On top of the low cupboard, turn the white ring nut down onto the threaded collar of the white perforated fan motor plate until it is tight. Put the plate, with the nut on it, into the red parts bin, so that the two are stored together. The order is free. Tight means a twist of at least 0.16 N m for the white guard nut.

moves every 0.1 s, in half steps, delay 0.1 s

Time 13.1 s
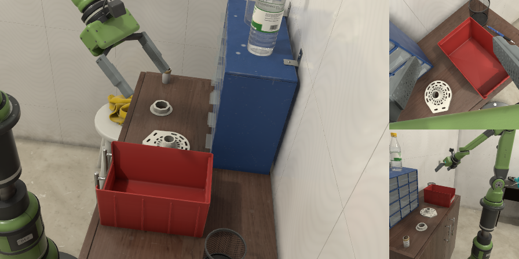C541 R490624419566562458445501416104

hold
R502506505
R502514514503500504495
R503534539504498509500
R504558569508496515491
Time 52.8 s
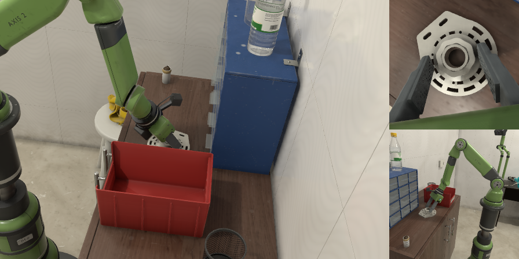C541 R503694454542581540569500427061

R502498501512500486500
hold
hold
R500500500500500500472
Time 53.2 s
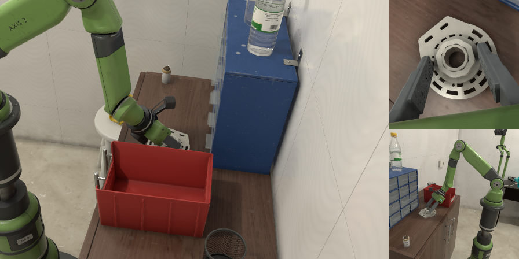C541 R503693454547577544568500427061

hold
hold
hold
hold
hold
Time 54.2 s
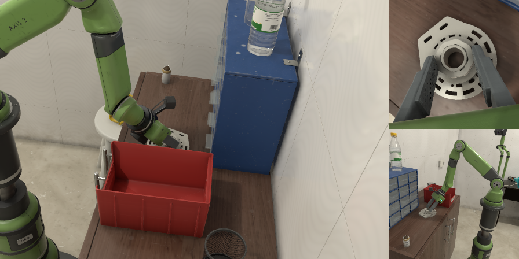C541 R503693453547577544568500427047

R501440485500514500500
R504414473500522500500
R505398462500530500500
R503388457500534500500
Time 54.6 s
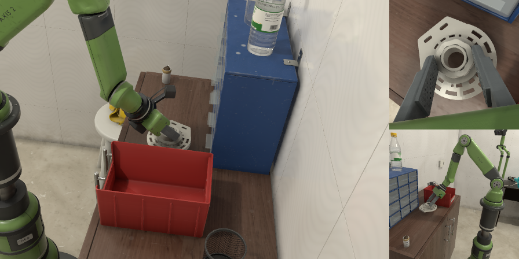C541 R504681450552577539560500420047

R499386453500536500500
R498398441500538500500
R498420428500540500500
R496450409500540500500
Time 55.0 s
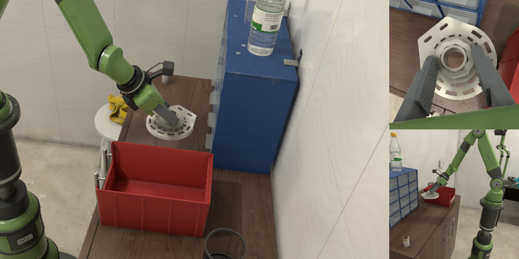C541 R503661440559577525540499408047

R495474393500542500500
R494494381500542500500
R494502377500544500500
R493504385500540500500
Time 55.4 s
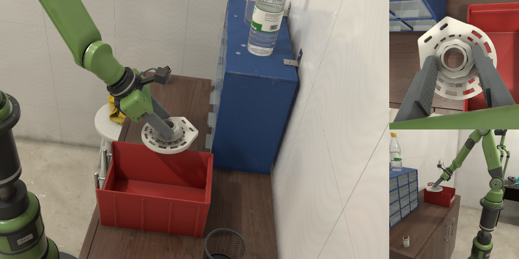C541 R502656420564577509514500401047

R493504398498536499500
R495504428498524499500
R498502459500514500500
hold
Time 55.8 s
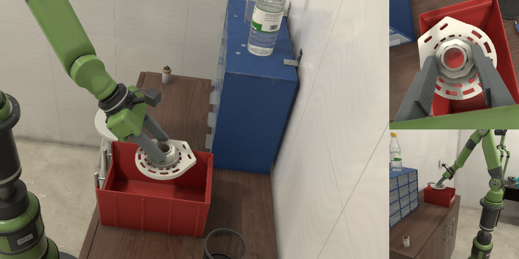C541 R501657403565576496494500400047

hold
hold
R501522498
R502548496
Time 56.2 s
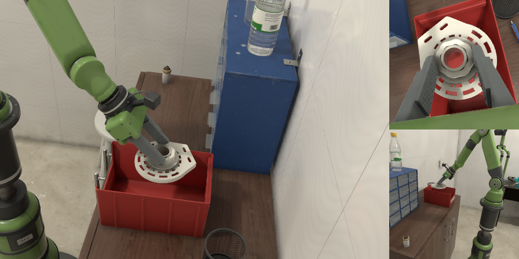C541 R501657402564576495492500400047

R498582495
R498596495
R497606496
R499602497
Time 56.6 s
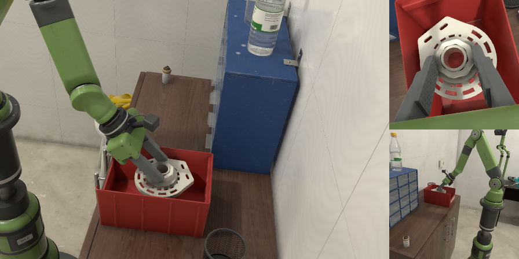C541 R501672401564576496493500400047

R499590497
R501574498498500499500
R503554499
R501536503
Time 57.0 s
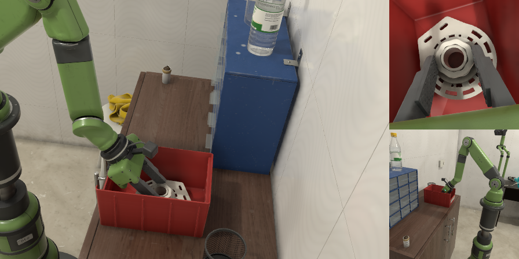C541 R501689401565576495492500400047

R499520502
R499512502
hold
hold
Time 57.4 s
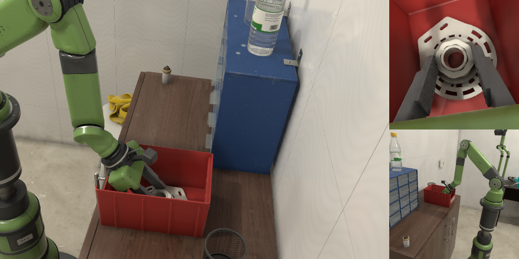C541 R501692401565576495492499400047

R500502500500500500519
hold
hold
hold
hold
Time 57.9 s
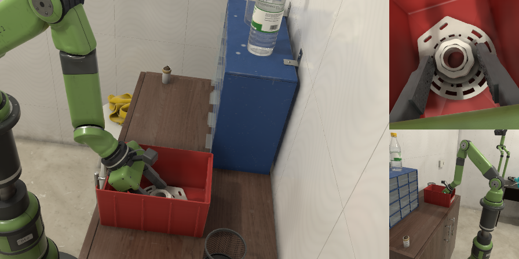C541 R501693401564576495492499400066

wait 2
R500496500
R497490501
R493472501
R486450502500500500505
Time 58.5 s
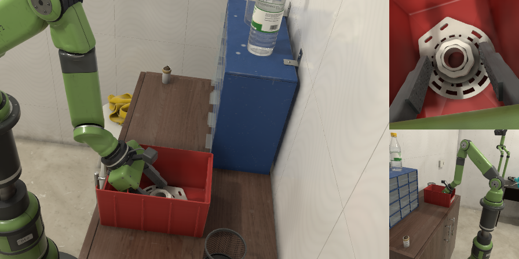C541 R501691401564576495492499400066

R473428500
R462414501500500500507
R454404502501500498500
R454402502500500496512
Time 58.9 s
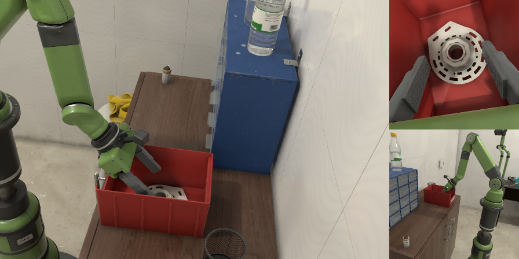C541 R495678401565576495492499400073

R458404504500500491500
R462408504500500487507
R475434505499500488500
R487460503499500493500
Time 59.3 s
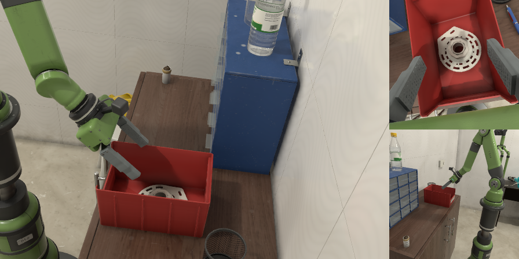C541 R488660402569572494492500400088

R497484501
R500494500
hold
hold
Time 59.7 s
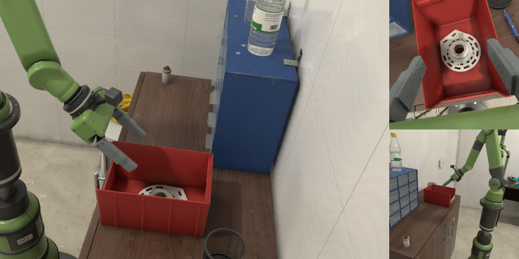C541 R487657402570571494492500400088

hold
hold
hold
hold
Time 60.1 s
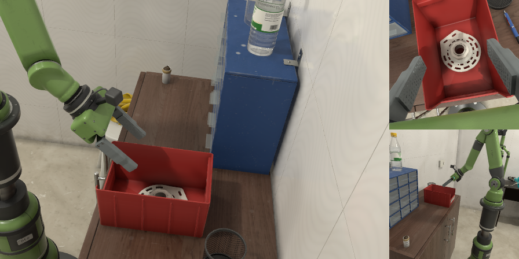C541 R487657402571571494492500400088

hold
hold
hold
hold
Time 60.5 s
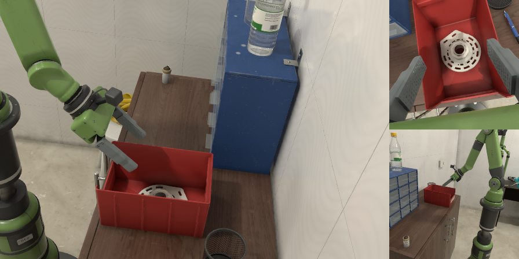C541 R487657402571571494492500400088

done
